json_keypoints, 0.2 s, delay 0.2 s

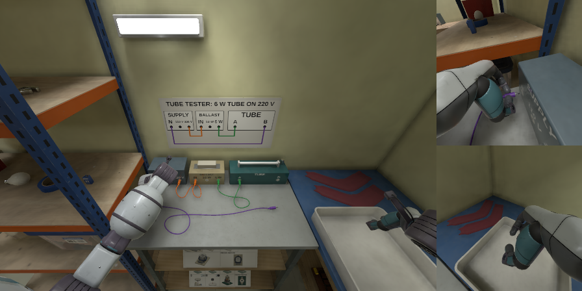R 617 -425 180, 36 22 -91, 53 -85 0, 14, tips 24 34 133, 26 83 135, 9 54 92. L 632 536 34, 38 14 -91, 34 -94 0, 0, tips 25 -43 133, 27 -70 136, 9 -55 83. Base. Head 17 35. Camera 149 25 736, 78 23 -57, 29 -96 0
{"right": {"points": [573.4, -451.8, 288.9, 607.5, -410.5, 180.2, 625.9, -439.5, 180.3], "thumb": [23.7, 33.8, 133.0], "index": [25.6, 82.8, 134.9], "middle": [8.9, 54.4, 92.3]}, "left": {"points": [585.9, 520.1, 143.9, 635.1, 527.1, 34.2, 628.2, 545.9, 34.2], "thumb": [25.0, -42.7, 133.4], "index": [27.1, -69.6, 136.2], "middle": [8.8, -54.7, 82.9]}, "base": [0.0, 0.0, 0.000], "head": [0.291, 0.611]}

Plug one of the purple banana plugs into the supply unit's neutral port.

{"right": {"points": [573.5, -451.8, 288.8, 607.5, -410.3, 180.1, 626.0, -439.5, 180.2], "thumb": [23.8, 34.0, 133.0], "index": [25.7, 83.3, 134.8], "middle": [8.9, 54.8, 91.9]}, "left": {"points": [593.6, 520.8, 142.6, 642.8, 527.6, 32.9, 635.8, 546.7, 32.8], "thumb": [25.7, -45.9, 132.3], "index": [27.5, -67.1, 135.0], "middle": [8.8, -54.8, 83.1]}, "base": [-0.1, 0.0, 0.000]}
